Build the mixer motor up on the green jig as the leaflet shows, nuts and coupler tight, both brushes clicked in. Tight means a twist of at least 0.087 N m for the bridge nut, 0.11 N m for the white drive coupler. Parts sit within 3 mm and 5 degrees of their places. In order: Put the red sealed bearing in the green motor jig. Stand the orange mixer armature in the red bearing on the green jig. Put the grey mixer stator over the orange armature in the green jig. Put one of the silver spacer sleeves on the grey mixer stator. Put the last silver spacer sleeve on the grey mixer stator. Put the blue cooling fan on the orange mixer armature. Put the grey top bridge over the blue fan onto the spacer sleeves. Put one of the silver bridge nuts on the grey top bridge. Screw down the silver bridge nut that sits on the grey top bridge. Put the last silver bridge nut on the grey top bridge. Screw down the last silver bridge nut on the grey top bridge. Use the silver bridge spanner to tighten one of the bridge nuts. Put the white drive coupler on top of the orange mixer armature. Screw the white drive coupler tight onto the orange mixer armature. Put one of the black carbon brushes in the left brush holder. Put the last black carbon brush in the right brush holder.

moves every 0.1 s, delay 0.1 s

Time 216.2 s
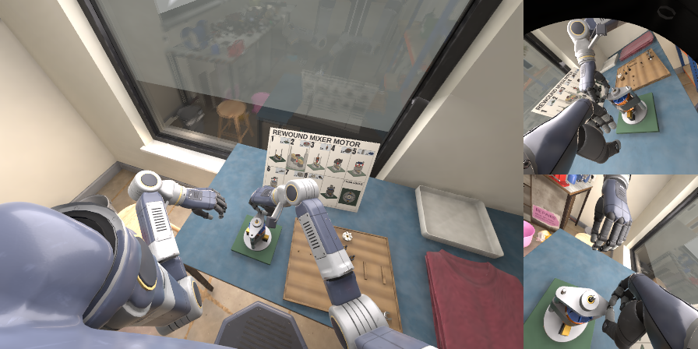C551 R499658335500600500419500559000t518536607i518556608m507545563r490543556l478542551e548627253 L460652330521598503403521488019t515470625i521436625m504435626r488435622l472433609e451634264

R502501497500513500500
R501501497499513499500i503485491r499500499
R501501497500513500500
R501501497500513500500
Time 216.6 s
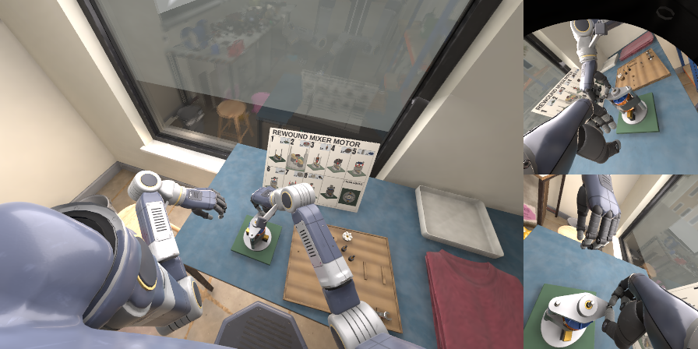C551 R500658335500600500433500574000t518536607i519556608m507545563r490543556l478542551e547629250 L460652329521598503403521488019t515470625i521436625m504435626r488435622l472433609e451634264

R501501497500513500500
R501501497500513500500
R501502497500513500500
R500502497499513499500
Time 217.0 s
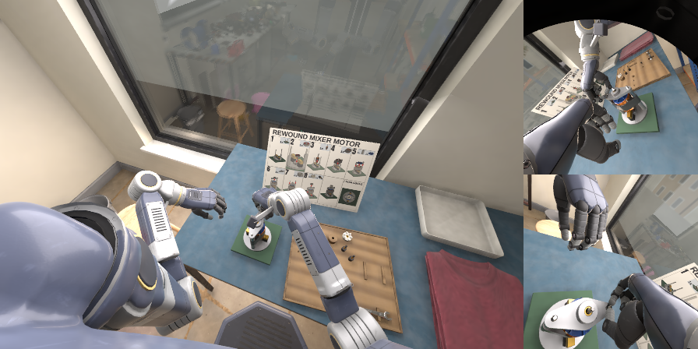C551 R500658335500600501449499586000t517536607i519556608m507545563r489543556l478542551e547630247 L460652329521598503403521488019t515470625i521436625m504435626r488435622l472433609e451634264

R500502497499513499500
R500502497500512500500t505517489i503484490
R500502497500509500500
R500502497500506500500
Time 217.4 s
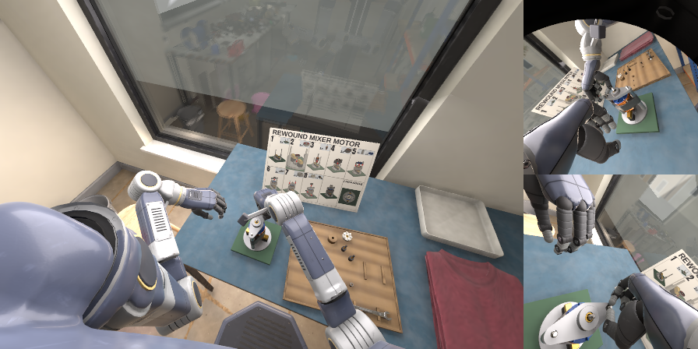C551 R500658335500600501466499594000t516536607i519556608m507545563r489543556l478542551e545630246 L460652330521598503403521488019t515470625i521436625m504435626r488435622l472433609e451634264

R500502497500504500500
R500502497499504500500
R500502497499504500500
R499502497500504499500
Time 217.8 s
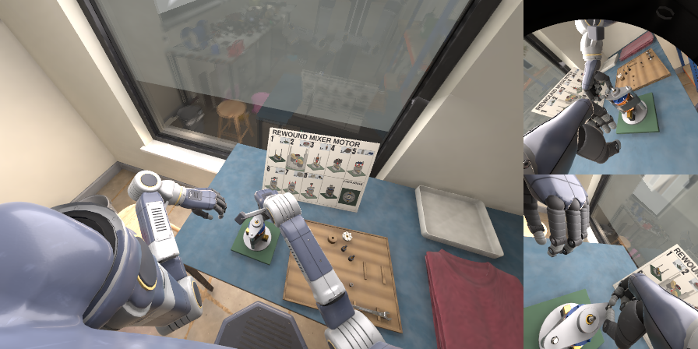C551 R500658335500600500472500596000t517536607i518556608m507545563r489543556l478542551e545630245 L459652330521598503403521488019t515470625i521436625m504435626r488435622l472433609e451634264

R499502497500505499500
R499502497499505500500i503485491
R499502497499504500500
R499502497500504500500
